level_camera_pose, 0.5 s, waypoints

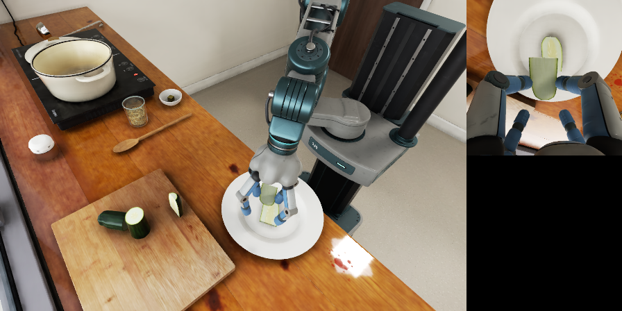R 98 539 335, -8 98 -20, 47 -14 -87, 70, tips 0 -38 157, 37 0 158, 0 51 158, -51 0 158. Camera 646, 3 75 66, 100 -4 0
R524635334492598480547486413070t500500500i500500500m500500500r500500500

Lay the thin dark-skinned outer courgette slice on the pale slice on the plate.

R529642334494598481548486413068t500501499i498500499
